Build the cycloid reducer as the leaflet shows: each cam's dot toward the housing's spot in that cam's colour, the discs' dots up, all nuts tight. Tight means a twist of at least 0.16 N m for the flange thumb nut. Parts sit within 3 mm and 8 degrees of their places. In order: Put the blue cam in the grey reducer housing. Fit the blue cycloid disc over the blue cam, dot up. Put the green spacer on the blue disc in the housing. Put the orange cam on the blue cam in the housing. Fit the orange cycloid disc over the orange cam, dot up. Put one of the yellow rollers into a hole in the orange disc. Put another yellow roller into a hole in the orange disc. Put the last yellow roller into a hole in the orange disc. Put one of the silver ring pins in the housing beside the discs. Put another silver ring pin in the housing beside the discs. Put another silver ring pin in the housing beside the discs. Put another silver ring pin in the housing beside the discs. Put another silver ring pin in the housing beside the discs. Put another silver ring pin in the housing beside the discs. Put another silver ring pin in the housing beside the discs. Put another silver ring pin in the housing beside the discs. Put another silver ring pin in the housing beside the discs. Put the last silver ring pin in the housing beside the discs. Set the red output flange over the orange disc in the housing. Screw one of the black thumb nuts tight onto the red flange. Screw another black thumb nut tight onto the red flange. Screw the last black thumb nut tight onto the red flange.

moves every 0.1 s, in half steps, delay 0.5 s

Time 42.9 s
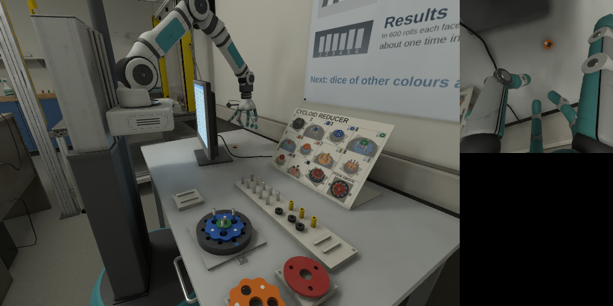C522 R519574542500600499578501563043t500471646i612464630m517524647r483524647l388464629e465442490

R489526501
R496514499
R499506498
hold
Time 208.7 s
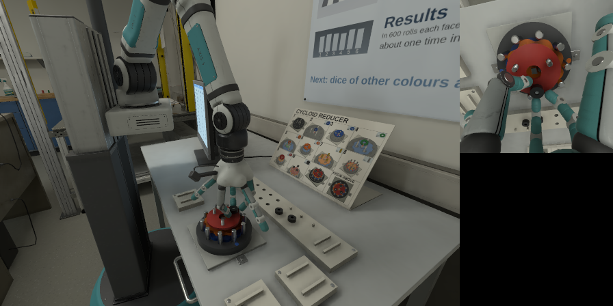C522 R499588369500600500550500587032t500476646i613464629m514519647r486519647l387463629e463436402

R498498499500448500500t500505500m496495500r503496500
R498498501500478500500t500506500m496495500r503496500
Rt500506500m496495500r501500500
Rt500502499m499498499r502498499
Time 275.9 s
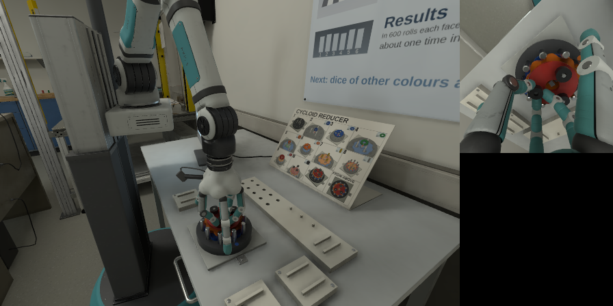C522 R492588358500600500594500535018t500483646i599468641m510513646r490514646l405469642e458437397

R498498501501600498500i496501502
R498498501501602498500
R498498501500602500500
R498498501500600500500i497501501
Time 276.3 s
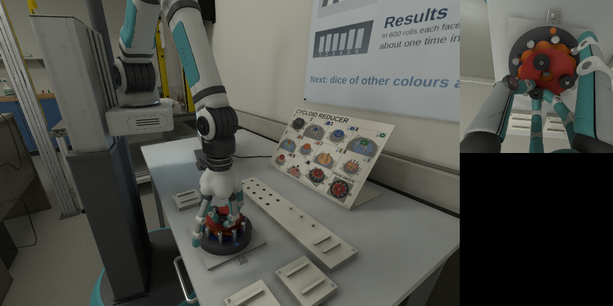C522 R492588358500600500592500460018t500484646i597469642m510513646r490514646l410471645e458437397

R498498501500600500500
R498498501500600500500
R498498501500600500500
R498498501500600500500
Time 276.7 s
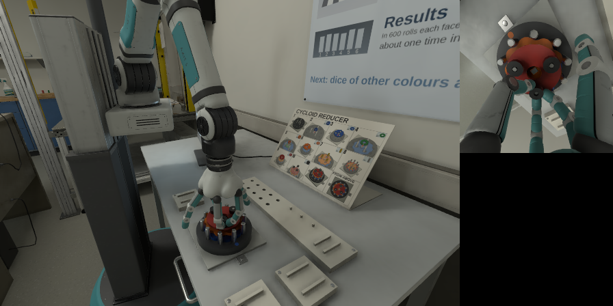C522 R492588358500600500538500407018t500483646i592470644m510513646r490514646l411471645e458437397

R498498501500600500500
R498498501500600500500
R498498501500602500500
R498498501500602500500
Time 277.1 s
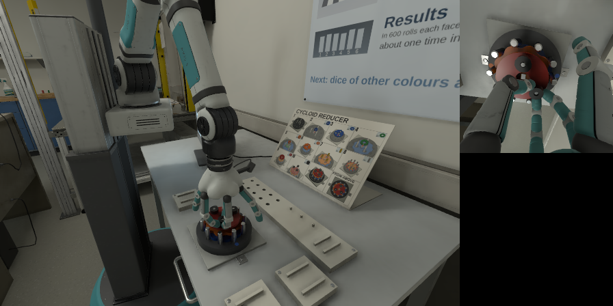C522 R492588358500600500462500407018t500483646i589471645m510513646r490514646l411471645e458437397

R498498501500600500500
R499498502498594499500t500512493m492490493r505491494
R499498502498582499500t500501500m499499500r501499500
R499498502500558500500t500499500m501500500r500501500
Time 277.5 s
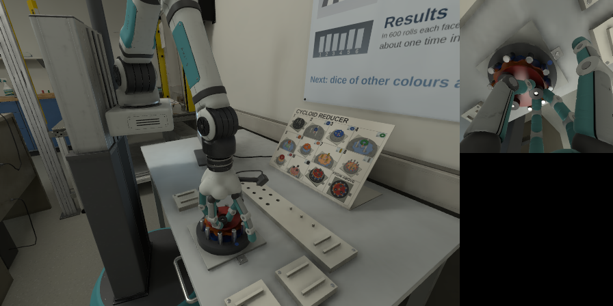C522 R492588358500600500409500460018t500483646i589471645m510513646r490514646l411471645e458437396

R499498502500528500500m500501500
R498498501500494500500t500500499m500501499r499500499
R498498501500460500500t500499499r499500499
R500498500500432500500t500496499m502504499r497503499
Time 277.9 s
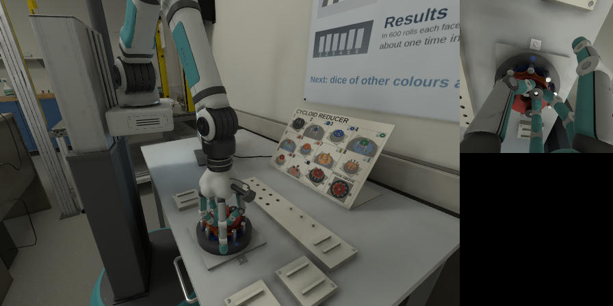C522 R492588358500600500406500534018t500483646i589471645m510513646r490514646l411471645e459437396

R500498500500412500500m502503500r498503500
R499498502500402500500
R498498501500400500500i509497495m502502501l491497495
R498498501500400500500t500499501i513496492r499501501l485495491
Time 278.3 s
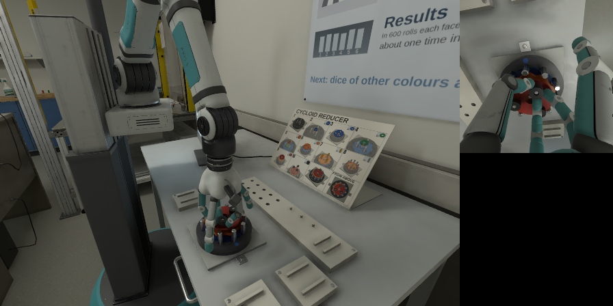C522 R492588358500600500416500554022t500481647i589471645m512515647r490516646l411471645e458437397

R498498501500400500500i513496492m501501500l482494489
R500498500500400500500i512496492m500501500l485495490
R500498500500400500500i509497494l490497492
R499500502500400500500i507498495
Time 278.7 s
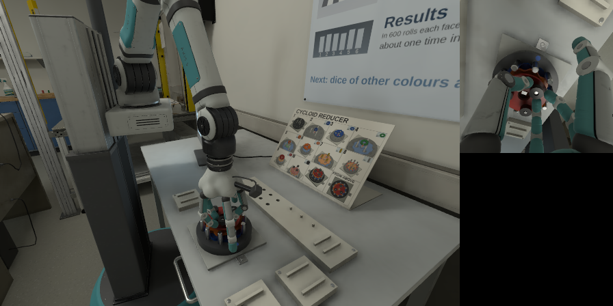C522 R492588358500600500400500495029t500477646i589471645m513518646r487518645l411471645e458437397

R498498501500400500500i507498495r499500500l496499496
R498498501500400500500
R500498500500400500500
R500498500500398500500
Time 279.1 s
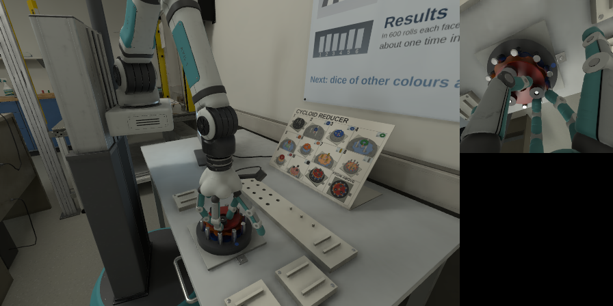C522 R492588358500600500432500427031t500476646i602467637m514519647r487519646l393465634e458437397

R499498502500398500500l497499497
R498498501500400500500i501500499
R499498502500400500500l496499496
R499498502500400500500
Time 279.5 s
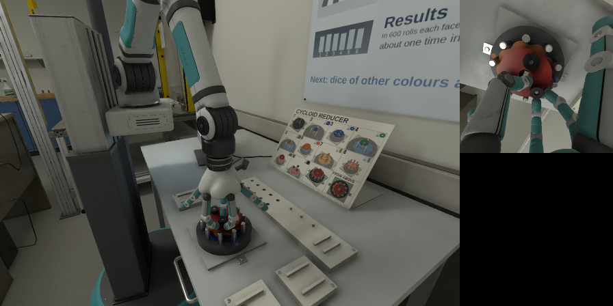C522 R492588358500600500512500401032t500476647i612464630m514519647r486519646l390464632e458437397

R499498502500400500500
R498498499500400500500
R498498499498400499500
R499500502498400499500
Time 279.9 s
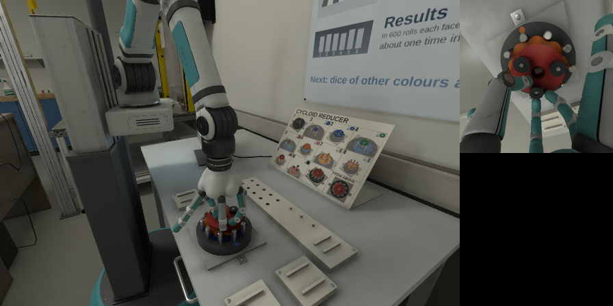C522 R492588358500600500572500430032t500476647i612464630m514519647r486519646l390464632e458437397

R499498502499400502500
R499498502499400502500
R499498502500400500500
R498498501500400500500
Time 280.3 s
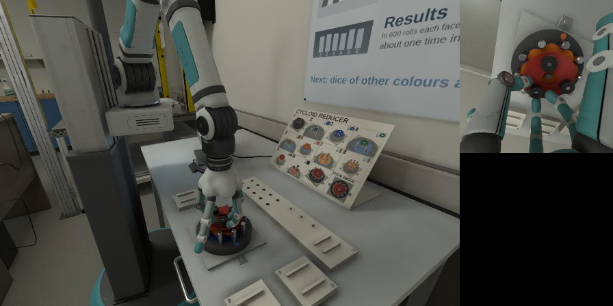C522 R492588358500600501600500500032t500476647i613464629m514519647r486519646l390464631e458437396

R498498501500400500500
R498498501500400500500
R500498500500400500500t500501500m499499500l498499498
R500498500500410500500t500504500m497496500r502497500
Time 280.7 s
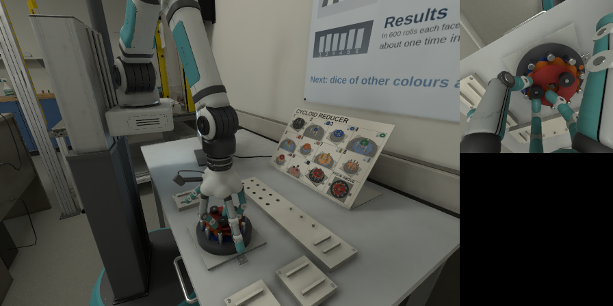C522 R492588358500600500564500576032t500476647i613464629m514519647r486519646l389464631e458437397

R498498501500426500500t500505500r503497500
R498498501500454500500t500505500m497496500r503497500
Rt500505500m497495500r503496500l498499498
R499500502501498498500t500501500m497495500
